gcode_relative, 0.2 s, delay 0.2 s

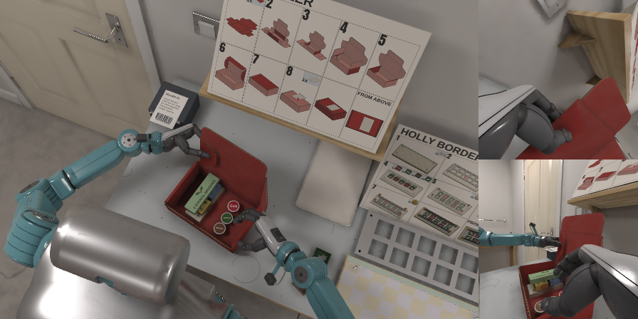R 313 -104 991, -19 71 -68, 80 52 31, 44, tips 15 18 124, 21 77 125, 4 76 125. L 477 67 1018, -15 -99 0, -99 15 9, 1, tips 16 -30 123, 21 -46 124, 4 -46 125. Base. Camera 9 -245 2281, 35 17 -92, 44 -90 0

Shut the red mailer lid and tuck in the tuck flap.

T1 G91 G1 X2.5 Y-14.6 Z2.4 A4.6 B4.5 C-4.1 S44.1
T2 G91 G1 X0.0 Y0.0 Z0.0 A0.0 B0.0 C0.0 S0.0
